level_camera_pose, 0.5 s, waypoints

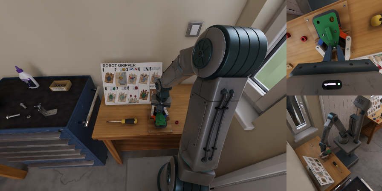R 104 605 434, 0 100 0, -99 0 17, 15. Base. Camera 683, 0 73 68, 100 0 0
R526651359500600500401500517015 B500500500

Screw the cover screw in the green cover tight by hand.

R526651358500600500401500515000
